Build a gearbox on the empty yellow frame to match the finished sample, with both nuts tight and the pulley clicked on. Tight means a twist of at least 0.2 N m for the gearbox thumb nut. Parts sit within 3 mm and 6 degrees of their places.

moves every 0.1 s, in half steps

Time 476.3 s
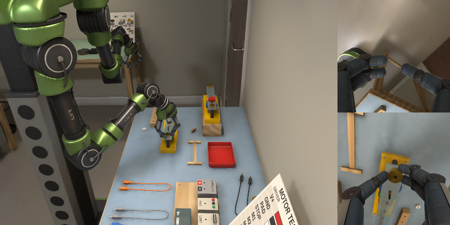C531 R493686520499600501403499478017t500483645i512516646m488519646e418660458 L435675698500600500589500546022t500520630i512481630m488481631e421649608

R499498497500544500500t500507497i500495498
R499498497500544500500t500506498i500496499m500495499
R499498497500544500500t500505499
R499498497500544500500
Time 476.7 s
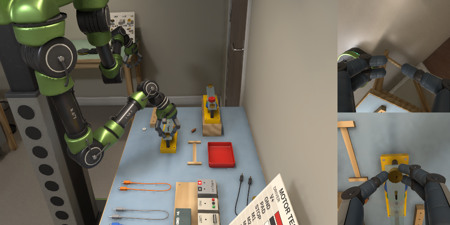C531 R493685520499600501400499504018t500483645i512516647m488519647e420660460 L435675698500600500589500546022t500520630i512481630m488481631e421649608

R499498497498544499500t500505498
R499498497498544499500
R499498497500542500500
R499498497500542500500
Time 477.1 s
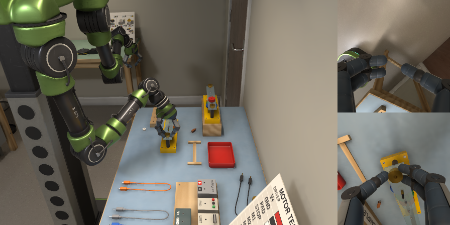C531 R493685520500600501405499530017t500483645i512516647m488519647e422659463 L435675698500600500589500546022t500520630i512481630m488481631e421649608

R497498497500544500500t500506498i500495498m500493497
R499498497500544500500t500507498i500494498m500492497
R499500497500544500500t500506498i500495498
R498500499500544500500m500493498
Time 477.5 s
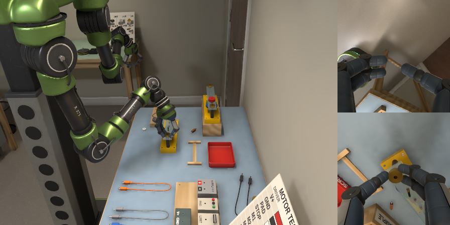C531 R492686519500600501416499554017t500483645i512516646m488519646e425659466 L435675698500600500589500546022t500520630i512481630m488481631e421649608

R498498499500542500500t500506498i500494498m500492498
R498498499500528500500t500507498
hold
Rm500492497
